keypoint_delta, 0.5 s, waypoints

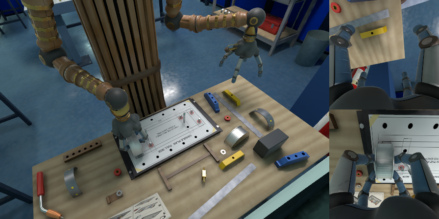R -205 732 461, 0 100 1, 96 0 -28, 63, tips 0 -43 177, 41 5 177, 5 39 177, -40 -5 176. L 391 639 849, 0 100 0, -85 0 52, 195, tips 0 110 179, 110 0 179, 0 -110 179, -110 0 179. Base. Camera 813, -5 75 66, 100 6 0

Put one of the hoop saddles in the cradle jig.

R499509500515500496485500505t501521490i474478487m477472485r526522486 L500500500i500500500 B500500500
